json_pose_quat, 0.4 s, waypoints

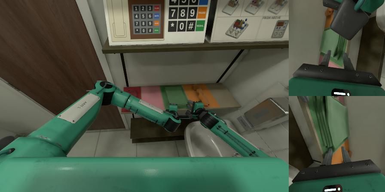R 553 -341 1031, 88 9 -46, 46 3 89, 30. L 507 -211 1048, 79 -33 -52, -56 -3 -83, 40. Base. Head 0 50. Camera 132 -3 1624, 64 0 -77, 0 -100 0
{"right": {"position": [0.553, -0.341, 1.031], "rotation": [0.344, 0.578, 0.628, 0.392], "gripper": 0.030}, "left": {"position": [0.507, -0.211, 1.048], "rotation": [0.220, -0.570, 0.659, -0.438], "gripper": 0.040}, "base": [0.000, 0.000, 0.000], "head": [0.000, 0.872]}

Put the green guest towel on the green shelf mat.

{"right": {"position": [0.566, -0.340, 1.030], "rotation": [0.346, 0.577, 0.628, 0.391], "gripper": 0.028}}
